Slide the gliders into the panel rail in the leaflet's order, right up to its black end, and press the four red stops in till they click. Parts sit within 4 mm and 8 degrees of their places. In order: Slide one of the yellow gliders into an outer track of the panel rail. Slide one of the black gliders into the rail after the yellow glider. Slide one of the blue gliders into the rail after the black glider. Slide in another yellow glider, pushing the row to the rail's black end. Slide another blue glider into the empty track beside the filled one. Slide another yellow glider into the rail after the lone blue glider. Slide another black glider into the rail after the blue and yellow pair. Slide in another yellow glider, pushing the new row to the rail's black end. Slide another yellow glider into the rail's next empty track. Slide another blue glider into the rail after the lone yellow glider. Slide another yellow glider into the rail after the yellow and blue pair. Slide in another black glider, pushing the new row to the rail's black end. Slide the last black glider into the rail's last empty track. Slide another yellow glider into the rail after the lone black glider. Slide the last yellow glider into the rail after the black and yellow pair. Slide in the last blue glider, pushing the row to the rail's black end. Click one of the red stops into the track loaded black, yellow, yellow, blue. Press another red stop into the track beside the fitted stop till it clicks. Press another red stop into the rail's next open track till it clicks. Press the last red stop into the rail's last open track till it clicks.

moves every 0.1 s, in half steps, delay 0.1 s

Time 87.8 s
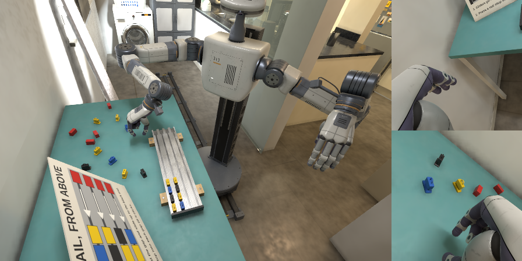C541 R446646412500600499403500475014t515526624i515568626m506543574r490540566l479539559e425591483 L602605354500600499554500584096t515512623i521394624m504394625r487393622l472396602e667608411

R411498609
R414498607502504501500
R414500607503504499500
R414504607
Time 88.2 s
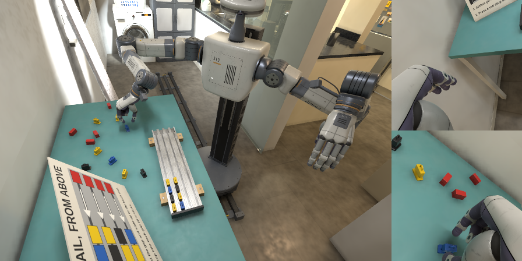C541 R429645433499600500403499477014t515526624i515568626m506543574r490540566l479539559e418590510 L602605354500600499554500584096t515512623i521394624m504394625r487393622l472396602e667608411

R413508609500504500500
R423508601
R433506585500504500500
R453504560
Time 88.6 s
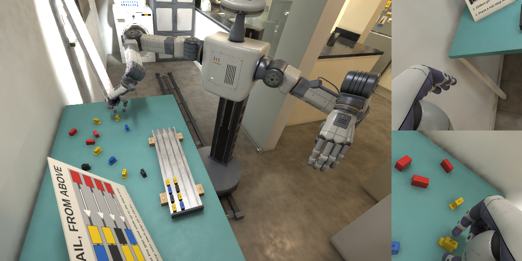C541 R413646453500600500402500479014t515526624i515568626m506543574r490540566l479539559e420590537 L602604354500600499554500584096t515512623i521394624m504394625r487393622l472396602e667608411

R470502538
R484500518
hold
hold
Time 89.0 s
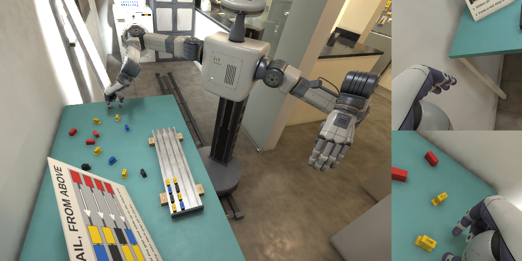C541 R407647460500600500402500480014t515526624i515568626m506543574r490540566l479539559e424590548 L602605354501600499554500584096t515512623i521394624m504394625r487393622l472396602e667608411

hold
R503514488
R503530476
R503546469
R502548471
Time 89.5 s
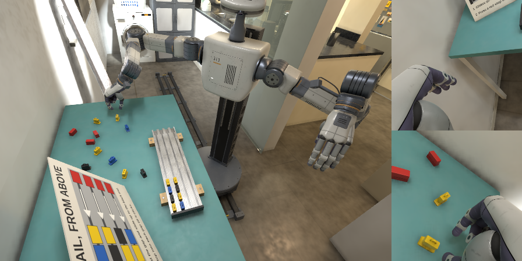C541 R408649458500600500402500480014t515526624i515568626m506543574r490540566l479539559e423590545 L602604354501600499554500584096t515512623i521394624m504394625r487393622l472396602e667608411

R503540480
R502528489t500504500i500494500
R501514498
R500508500t500504500i500494500
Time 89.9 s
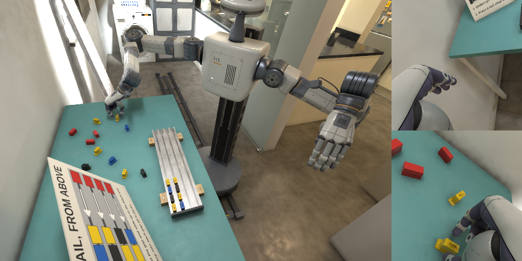C541 R408657454500600500402500480012t515527624i515566626m506543574r490540566l479539559e421592540 L602605353501600499554500584096t515512623i521394624m504394625r487393622l472396602e667608411

Rt500504500i500494500
Rt500504500i501494500
Rt500504500i501493500
Rt500504500
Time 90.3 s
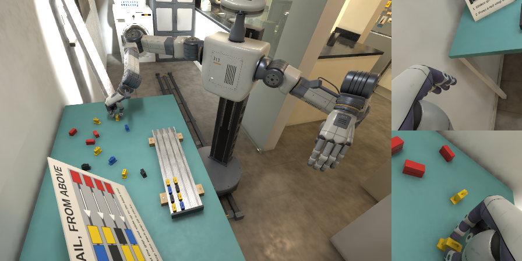C541 R408658454500600500402500480003t515532624i516558626m506543574r490540566l479539559e421593540 L602605354501600499554500584096t515512623i521394624m504394625r487393622l472396602e667608411

Rt500504499i500494498
R500498500t501509497i502490496m500500498r500500498l500501498
R500486500t501513495i502487494m500500497r500500497l501500497
R500470500m500500497r500500497l501500497
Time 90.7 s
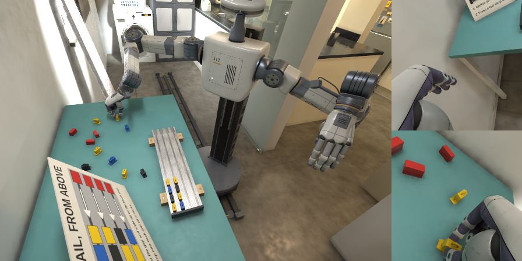C541 R408658454500600500402500480001t515533625i516556626m506543573r490540566l479539559e421593540 L602605354501600499554500584096t515512623i521394624m504394625r487393622l472396602e667608411

R513450499t501514496i502487495m500500497r500500497l501500497
R529438495m500500497r500500497
R561440486500498500500t502514496m500500497r500500497l500500498e493484481
R588456480500496500500e488484462
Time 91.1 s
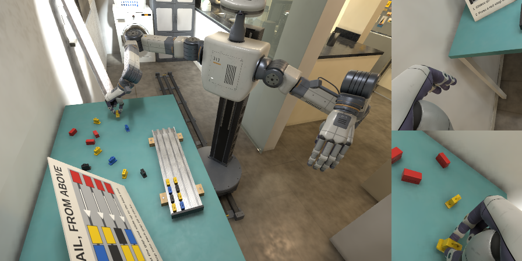C541 R410650454500600500402500480001t515534624i516556626m506544569r490539562l479539555e421591541 L602605354501600499554500584096t515512623i521394624m504394625r487393622l472396602e667608411

R615476475502494501500t502513496m500500497r500501497l500500498
R623490473502494501500
R633496472501494498500m500500497r500501498l500501498
R634496470501496498500
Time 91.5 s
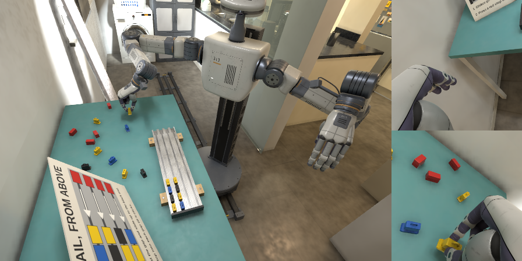C541 R430643449499600500403499477001t515534624i516556626m506544566r490540558l479539553e419589530 L602605354501600499554500584096t515512623i521394624m504394625r487393622l472396602e667608411

R637496470501494498500m500501498r500501499l500501499e501494362
R632500469e513468350 Le500500500
R619510475500494500500e526452356
R596522482m500500499r499501499l500501499e532454376
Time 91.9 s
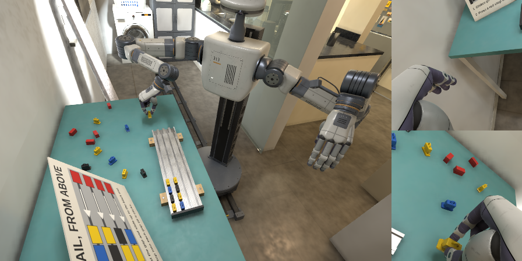C541 R456643444499600500404499474001t515534624i516556626m506545564r490541557l479541551e419588505 L602604354501600499554500584096t515512623i521394624m504394625r487393622l472396602e667608411

R567532487e531474409
R541540490501498498500e526486436
R519538496r500502499e515492465
R507530500e509492482
